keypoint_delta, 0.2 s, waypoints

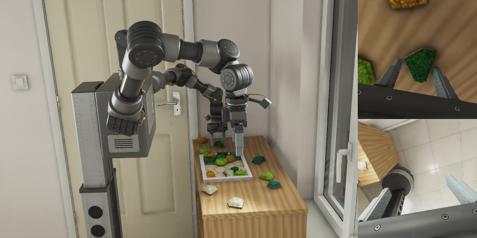R 154 462 1182, 0 100 0, -4 0 -100, 110. L 180 867 2265, 0 100 0, 93 0 38, 60. Base. Camera 895, -2 30 95, 100 5 0

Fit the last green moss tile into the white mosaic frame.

R500501500 L501500500472500490524500510 B500500501
